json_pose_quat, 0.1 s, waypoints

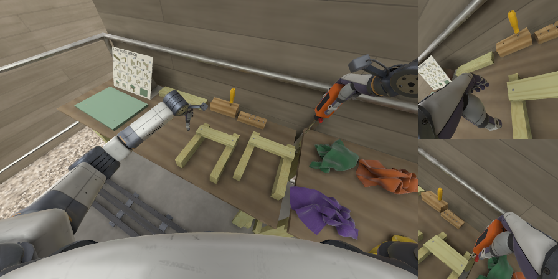R 517 -405 384, 17 11 -98, 94 -31 13, 39, tips 10 14 128, 20 69 129, 3 67 124, -10 42 58, -22 41 53. L 649 101 167, 0 0 -100, -100 4 0, 83, tips 15 2 124, 21 -96 125, 4 -96 125, -12 -96 122, -27 -95 107. Base. Head 0 52. Camera 125 -2 685, 62 0 -79, 0 -100 0
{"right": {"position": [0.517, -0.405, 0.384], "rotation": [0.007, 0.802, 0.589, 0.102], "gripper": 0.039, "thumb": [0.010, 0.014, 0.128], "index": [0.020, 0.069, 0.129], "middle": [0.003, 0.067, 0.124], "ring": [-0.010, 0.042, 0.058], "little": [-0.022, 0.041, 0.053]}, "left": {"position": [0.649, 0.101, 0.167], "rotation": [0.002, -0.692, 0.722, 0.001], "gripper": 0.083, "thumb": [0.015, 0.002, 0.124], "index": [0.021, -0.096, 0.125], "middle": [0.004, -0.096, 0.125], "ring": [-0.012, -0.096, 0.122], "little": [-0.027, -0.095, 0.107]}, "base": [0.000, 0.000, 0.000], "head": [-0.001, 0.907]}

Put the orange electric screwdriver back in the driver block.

{"right": {"position": [0.517, -0.404, 0.385], "rotation": [0.010, 0.799, 0.594, 0.097], "gripper": 0.024, "thumb": [0.012, 0.036, 0.127], "index": [0.021, 0.063, 0.128], "middle": [0.004, 0.053, 0.118]}, "left": {"position": [0.649, 0.103, 0.167], "rotation": [0.001, -0.698, 0.716, 0.001], "gripper": 0.084, "index": [0.022, -0.096, 0.125], "little": [-0.028, -0.098, 0.105]}, "base": [0.010, 0.017, 0.042], "head": [-0.003, 0.907]}
